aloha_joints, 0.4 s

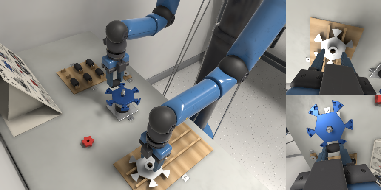R joints -14 8 99 0 -107 -76, 472 -116 124, 0 0 -100, 100 0 0, 39. L joints 1 20 71 0 -91 -1, 561 221 62, 1 0 -100, 0 -100 0, 52. Torso joints 829. Base. Camera 908 463 796, -51 -48 -71, -76 64 11
[0.012, 0.356, 1.235, 0.000, -1.585, -0.013, 0.55, -0.248, 0.146, 1.723, 0.001, -1.865, -1.323, 0.42, 0.829, 0.000, 0.000, 0.000]

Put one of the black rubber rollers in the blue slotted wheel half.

[0.011, 0.356, 1.235, 0.000, -1.585, -0.013, 0.55, -0.248, 0.142, 1.710, 0.000, -1.849, -1.318, 0.32, 0.829, 0.000, 0.000, 0.000]
